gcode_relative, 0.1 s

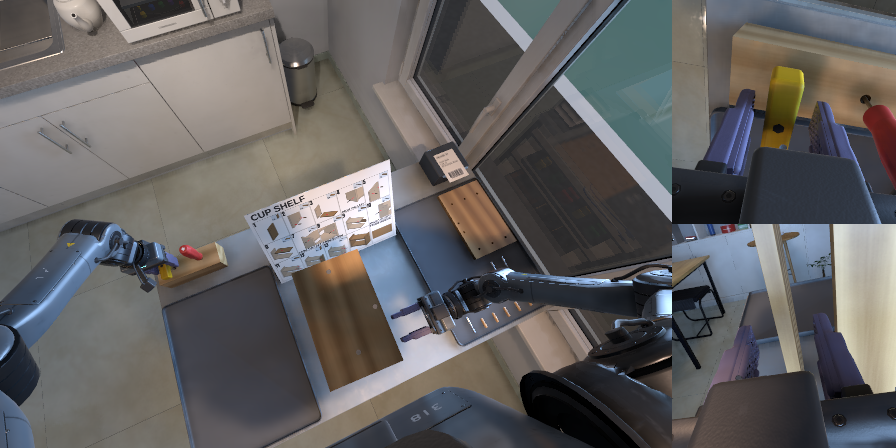R 136 -169 190, 4 100 0, 100 -4 0, 47. L 556 371 125, 0 0 -100, -1 -100 0, 47. Base. Camera 209 -21 960, 30 -13 -94, -40 -92 0

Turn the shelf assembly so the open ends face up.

T2 G91 G1 X0.1 Y-0.7 Z17.7
